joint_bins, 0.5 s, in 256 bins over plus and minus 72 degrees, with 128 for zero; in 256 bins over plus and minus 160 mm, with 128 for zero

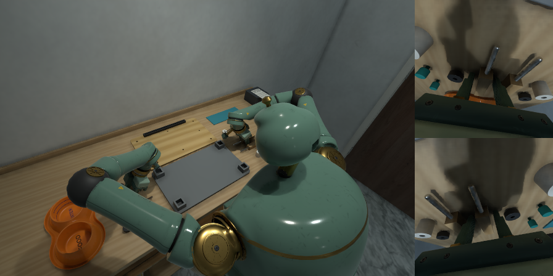R joints 125 38 -131 104 -128 104 -60, 519 -323 17, 0 -50 -87, 100 0 0, 40. L joints 125 37 -131 104 -127 104 -60, 519 320 17, 0 50 -86, -100 0 0, 40. Torso joints 206. Base. Camera -14 386 772, 57 -48 -67, -58 -81 8

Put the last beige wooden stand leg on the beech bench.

147 145 134 137 142 132 112 144 146 145 135 137 142 131 113 146 128 128 128 128
